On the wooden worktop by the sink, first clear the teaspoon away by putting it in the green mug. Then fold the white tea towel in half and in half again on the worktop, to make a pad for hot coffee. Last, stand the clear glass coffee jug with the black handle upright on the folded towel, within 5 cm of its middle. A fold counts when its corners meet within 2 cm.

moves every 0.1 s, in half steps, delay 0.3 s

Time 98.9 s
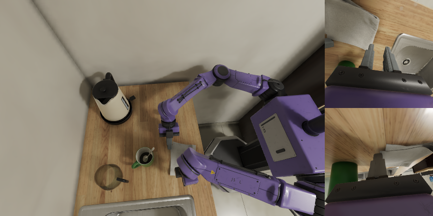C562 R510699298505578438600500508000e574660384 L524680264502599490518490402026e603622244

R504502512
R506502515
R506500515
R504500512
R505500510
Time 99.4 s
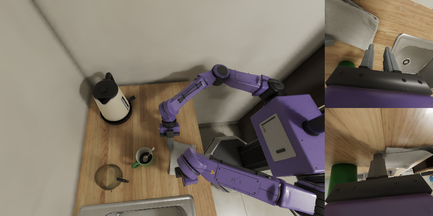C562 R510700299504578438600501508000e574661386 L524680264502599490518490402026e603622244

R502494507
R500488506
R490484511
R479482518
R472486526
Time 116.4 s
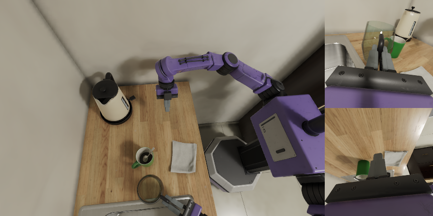C562 R506671338504591458600500510000e579646390 L505672245416508553553500585011e626661181

L596506609500550500500
L584512607499542502500
L571520596500532500500
L551526574502522501500
L533530551502514501500
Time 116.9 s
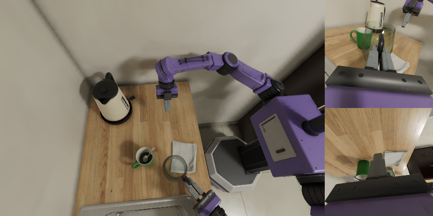C562 R506671338504591458600500510000e580646390 L526673262438509578579500562011e634661178

L518528527e492522499
L509524511e496520499
Le498514499
hold
R500498500
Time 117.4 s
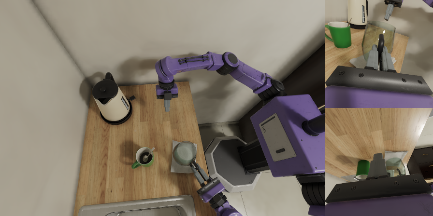C562 R506671338504591458600500510000e580646390 L535678275449508586586500551011e631663179

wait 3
L500500500
L500504500
L500508500
L502510501
L502508501
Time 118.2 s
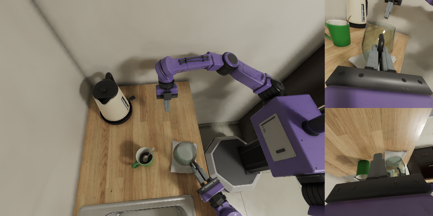C562 R506671338504591458600500510000e579646390 L535680275449508586586500551011e631665179

L502508501
L500506500
L500504500
L500504500
L502504501
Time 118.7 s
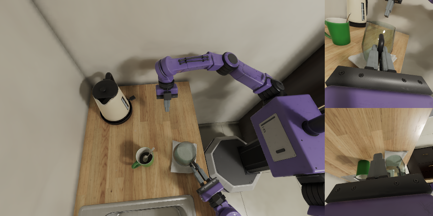C562 R506671338504591458600500510000e579646390 L535682275449508586586501551011e630666179

L500506500
L500506500
L500506500
L500498500
hold
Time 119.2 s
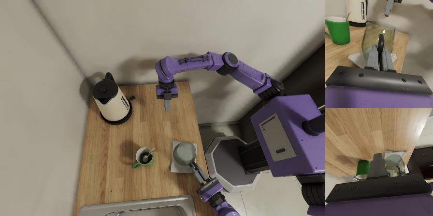C562 R506671338504591458600500510000e579646390 L535683275449508586586501551011e630667179

hold
hold
hold
hold
L500502500501500498519
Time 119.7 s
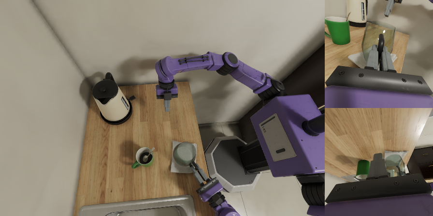C562 R506671338504591458600500510000e579646390 L535683275449508586586501551011e630667179

hold
hold
hold
L503498497
L505498491
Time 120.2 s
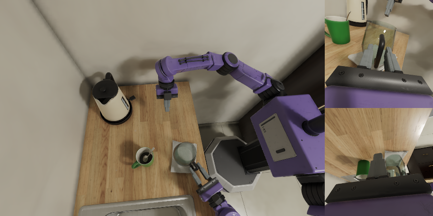C562 R506671338504591458600500510000e579646390 L535683275449508586586500551030e630667179

L511494480
L519490468
L525476458
L526456448
L522434446
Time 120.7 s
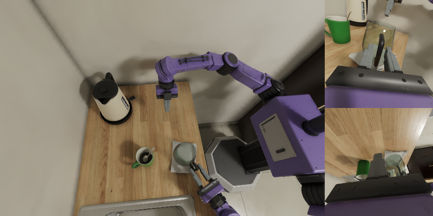C562 R506671338504591458600500510000e579646390 L536682273449508586586500551030e631666178

L519416451
L513414460
L508426469
L505448480
L502472488
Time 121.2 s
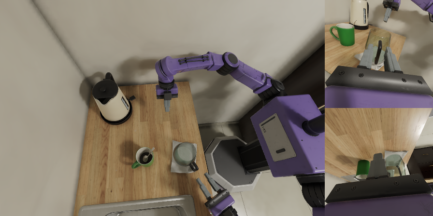C562 R506671338504591458600500510000e579646390 L541671263449508586586500551030e642665176

hold
L501496498
hold
hold
R500500500500500500530
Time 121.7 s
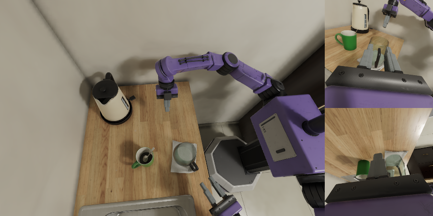C562 R506671338504591458600500510000e579646390 L542663260449508586586500551030e645663175

hold
hold
hold
hold
hold
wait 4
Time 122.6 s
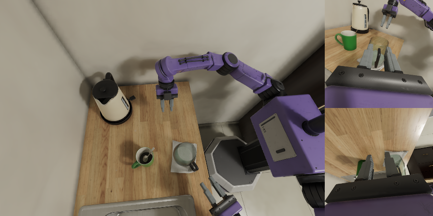C562 R506671338504591458600500510030e579646390 L542663260449508586586500551030e645663175

hold
hold
hold
hold
hold
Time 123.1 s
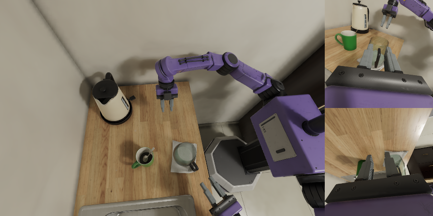C562 R506671338504591458600500510030e579646390 L542663260449508586586500551030e645663175

hold
hold
hold
hold
hold
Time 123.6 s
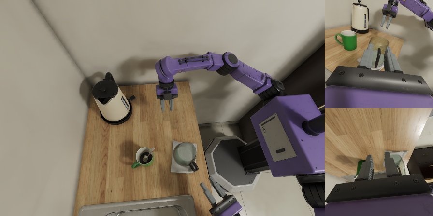C562 R506671338504591458600500510030e579646390 L542663260449508586586500551030e645663175

done
